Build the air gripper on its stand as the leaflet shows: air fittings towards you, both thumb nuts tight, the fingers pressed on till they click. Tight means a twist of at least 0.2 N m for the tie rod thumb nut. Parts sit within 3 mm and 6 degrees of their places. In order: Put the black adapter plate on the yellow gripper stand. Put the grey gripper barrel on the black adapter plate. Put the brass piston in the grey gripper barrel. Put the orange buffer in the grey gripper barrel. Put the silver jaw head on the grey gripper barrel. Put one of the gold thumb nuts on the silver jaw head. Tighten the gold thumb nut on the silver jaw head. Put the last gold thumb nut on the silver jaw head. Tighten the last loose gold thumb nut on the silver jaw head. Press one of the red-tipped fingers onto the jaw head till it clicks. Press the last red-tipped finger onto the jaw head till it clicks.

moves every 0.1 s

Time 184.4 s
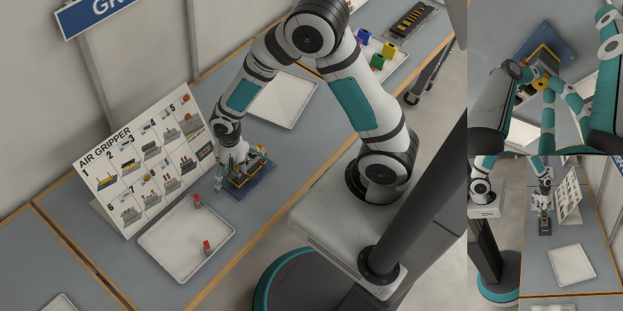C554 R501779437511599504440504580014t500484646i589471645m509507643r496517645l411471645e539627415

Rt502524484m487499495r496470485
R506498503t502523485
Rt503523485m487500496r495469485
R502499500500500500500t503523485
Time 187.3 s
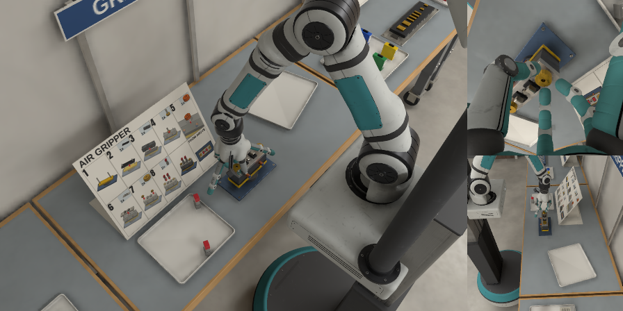C554 R501775434509600502444503583030t500477647i613463629m514518647r486519647l387463629e542624413

R488490461500505502500
R483497449500506502500
R481503443499507503500
R481506442499508503500
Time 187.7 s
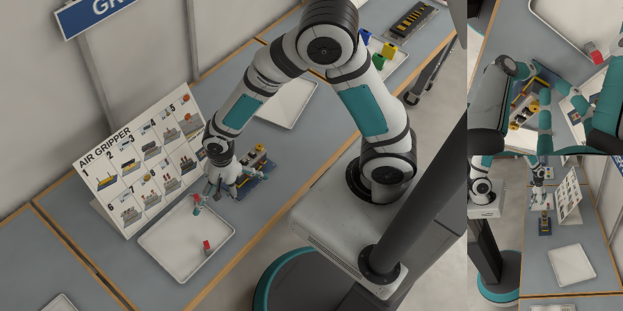C554 R494774412506600502452502588030t500477647i613463629m514518647r486519647l387463629e541623403

R481508441499507503500
R480509442498507503500
R482510445498507502500
R484511450499507502500
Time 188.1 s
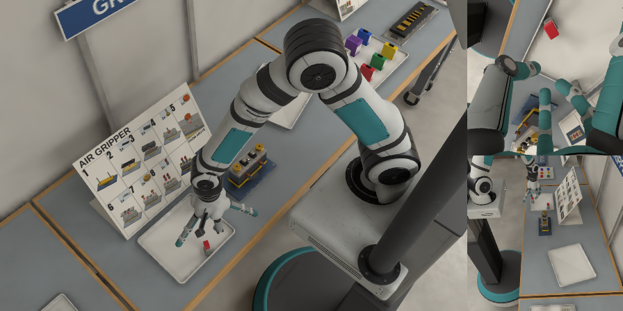C554 R485778388504600501462501592030t500477647i613463629m514518647r486519647l387463629e535626391

R489509462499505503500
R493506476499503503500
R497502489
hold
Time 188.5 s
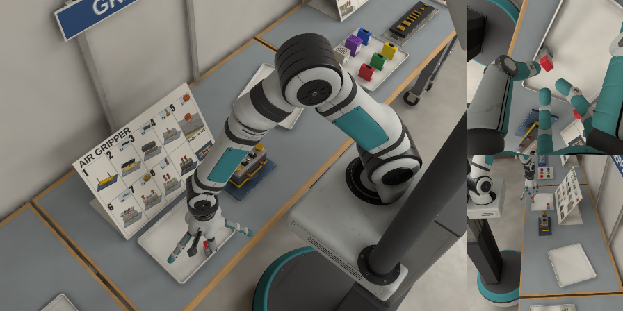C554 R482781379501600500466500594030t500477647i613463629m514518647r486519647l387463629e532629385

R501499500499500501500
hold
hold
R499506499t500498500m501501500r499501500
